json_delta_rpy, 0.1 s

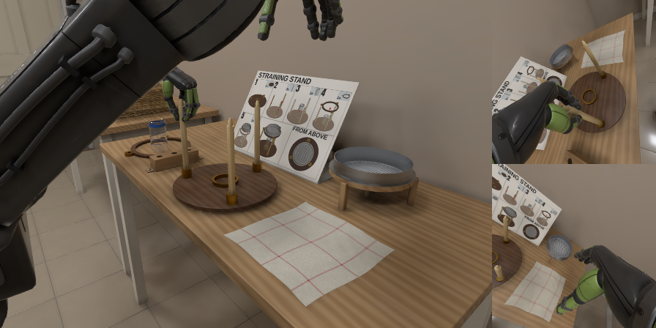R 518 -171 395, 0 0 -100, 100 0 0, 96, tips 15 -12 123, 21 106 124, 4 106 125, -13 107 122, -28 104 102. L 478 198 192, 1 -2 -100, -65 76 -2, 8, tips 15 -34 124, 24 -57 125, 6 -58 125, -10 -43 56, -22 -42 51. Base. Camera 133 -587 395, 53 76 -38, 82 -58 -1

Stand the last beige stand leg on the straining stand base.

{"left": {"position": {"x": -0.4, "y": 0.0, "z": -2.4}, "grip": 0.00}}
